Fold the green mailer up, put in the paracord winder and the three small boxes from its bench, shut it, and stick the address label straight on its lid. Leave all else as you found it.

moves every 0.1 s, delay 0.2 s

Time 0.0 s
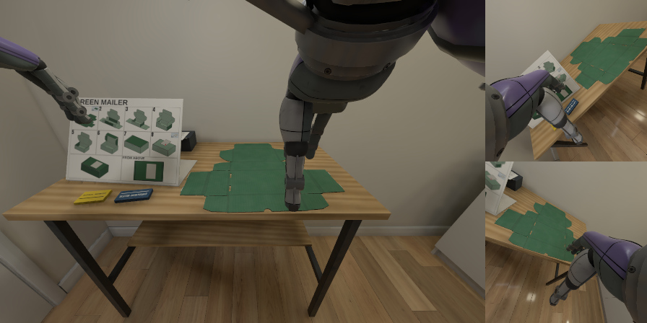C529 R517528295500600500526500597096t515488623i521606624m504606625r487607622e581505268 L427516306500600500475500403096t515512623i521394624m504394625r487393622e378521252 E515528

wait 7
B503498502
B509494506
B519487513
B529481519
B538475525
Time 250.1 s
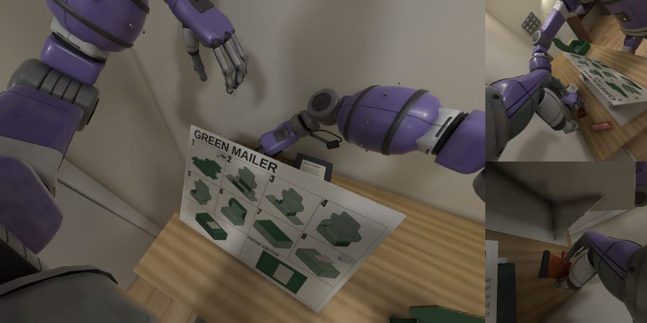C552 R520602334487594532408500462029t515516624i515576625m507545563r490543556e583534271 L486541335508599511418500557062t515492624i521415626m504415625r487414621e419539315 E525552

R507472496500502500500e511480494 L503525507501503499500
R506472495 L503526507501503499500
R506471495500501500500 L504527507501503500500
R506471496500502500500 L504526507501503500500
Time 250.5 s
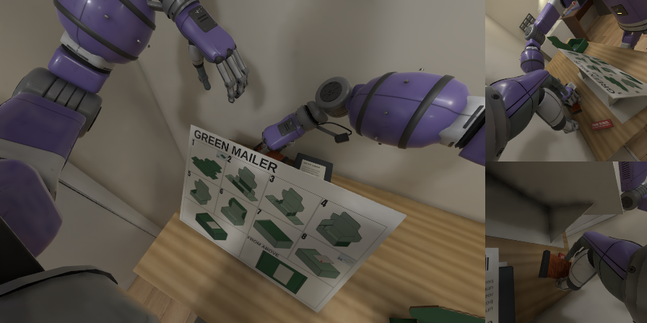C552 R522593333488594532407500464029t515516624i515576625m507545563r490543556e586530270 L487548338509599512420500560062t515492624i521415626m504415625r487414621e418542314 E525552

R507471496e508481493 L504526507501503499500
R507472495499502500500 L503526507501503499500
R506470495 L502526507501503499500
R507470496500501500500 L503525507501503499500
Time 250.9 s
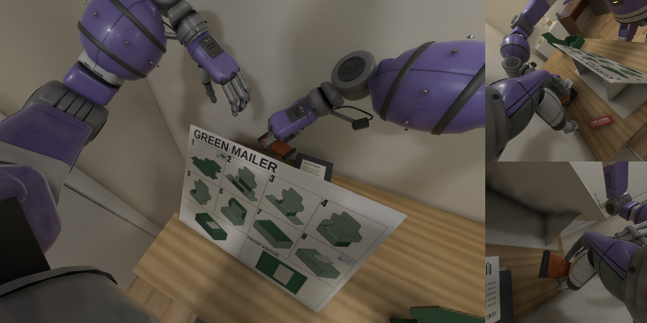C552 R524581331488594533406500466029t515516624i515576625m507545563r490543556e590522267 L489559340511599513423500563062t515492624i521415626m504415625r487414621e418546313 E525552

R507471495500501500500t499517497e506483491 L503527508501503499500
R507472495500502500500 L503527507501503500500
R509473492500503500500 L504528504501502500500
R513478487499504500500 L505529500501502500500
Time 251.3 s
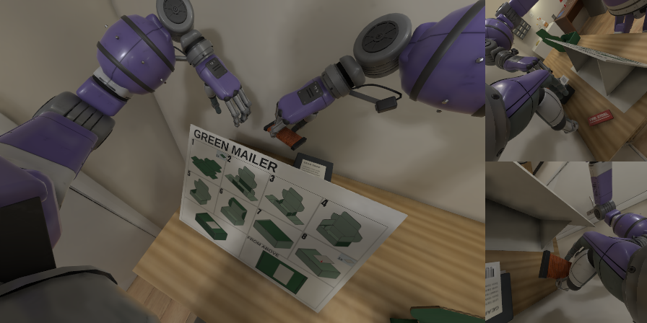C552 R527569329489594533405500468029t514516624i515576625m507545563r490543556e593515263 L490570344513598513426500567062t515492624i521415626m504415625r487414621e419551312 E525552

R515477485500505500500e515484479 L504528499
R514478485500505500500 L504527499
R514478485500505500500 L503529499500500499500
R515478485499505500500 L503530499500501499500
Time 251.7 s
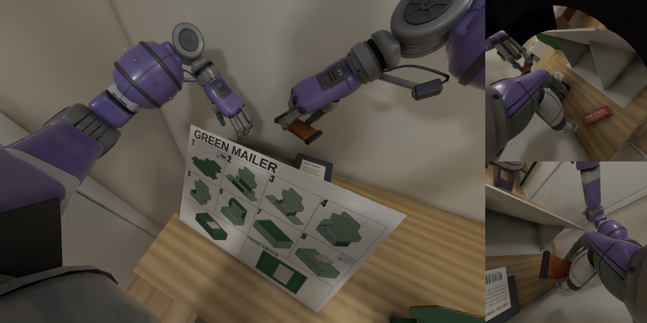C552 R533559324491594534404500474029t514516624i515576625m507545563r490543556e597509257 L492582344513598514427500569062t515492624i521415626m504415625r487414621e420556310 E525552

R515478486500505500500e511487478 L504528499
R515478485500505501500 L504528499501501500500e500508497
R515478485499505501500 L504529499
R515478484499505500500t502517497 L504528500
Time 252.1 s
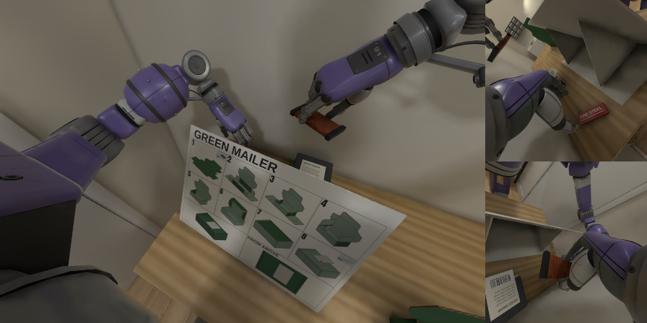C552 R539550318494594534402500481029t514516624i515576625m507545563r490543556e603504248 L493594344514598514428500569062t515492624i521415626m504415625r487414621e420561308 E525552

R515479485500505499500 L504528499500501499500
R515479485500505500500e507490478 L504529499
R509486490500504500500 L502520500
R503494496
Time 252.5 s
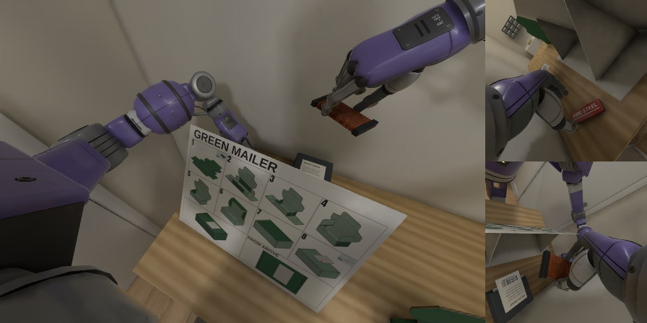C552 R545541311496594535401500488029t515516624i515576625m507545563r490543556e607500239 L495606343515598514429501570062t515492624i521415626m504415625r487414621e421564306 E525552

hold
L500500500
R500500500
L501506500500501500500
